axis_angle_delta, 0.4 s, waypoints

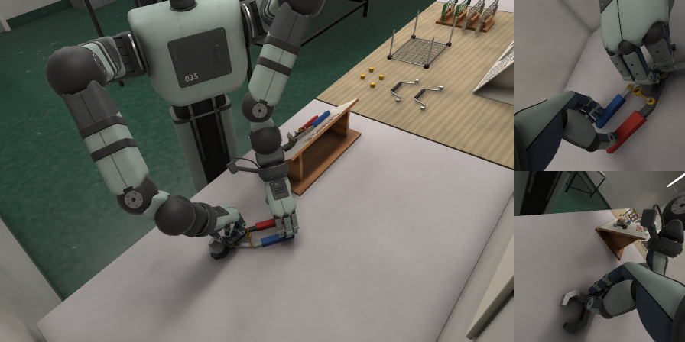R 479 -101 31, 0 1 -100, -42 91 1, 11, tips 12 23 105, 17 44 106, 3 50 105, -11 52 103. L 507 17 26, 0 1 -100, -99 13 0, 36, tips 13 -15 104, 18 -64 105, 3 -64 105, -10 -65 102. Base. Camera 966 -157 675, -69 21 -69, 39 92 -11

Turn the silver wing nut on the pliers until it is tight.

right position: 0.0 0.9 -0.1; rotation: -0.01 0.00 -1.00 47.2; gripper: 0.0; thumb: 0.4 3.2 -1.3; index: -0.1 -1.6 -0.8; middle: 0.1 -1.1 -0.5; ring: 0.1 -0.6 -0.2
left position: -0.2 0.2 -1.0; rotation: 0.64 0.76 -0.11 0.6; gripper: 3.9; thumb: -0.1 0.0 0.0; index: 0.0 -0.2 0.1; middle: -0.1 -0.1 0.0; ring: 0.0 0.0 0.0
base: 0.0 0.0 0.0
